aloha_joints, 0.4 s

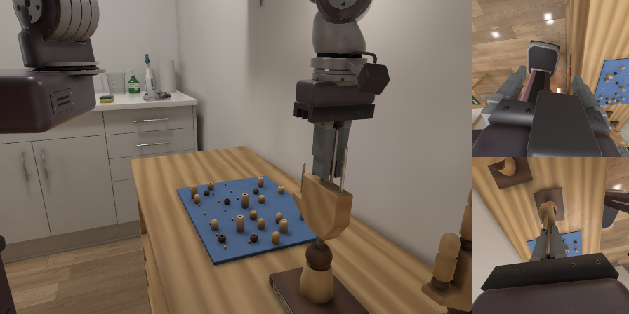R joints 115 43 16 79 0 42 -129, -140 -614 239, 0 1 -100, -24 97 1, 9. L joints -39 23 21 104 0 32 39, 346 -48 276, 0 0 -100, 0 -100 0, 94. Torso joints 830. Base. Camera -555 -450 394, 95 -7 -31, -8 -100 0
[-0.686, 0.400, 0.360, 1.820, 0.001, 0.560, 0.686, 1.00, 2.011, 0.754, 0.272, 1.383, -0.001, 0.739, -2.254, 0.09, 0.830, 0.000, 0.000, 0.000]

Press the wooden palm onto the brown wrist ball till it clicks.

[-0.686, 0.400, 0.360, 1.820, 0.001, 0.560, 0.686, 1.00, 2.014, 0.763, 0.279, 1.382, 0.006, 0.721, -2.262, 0.00, 0.830, 0.000, 0.000, 0.001]
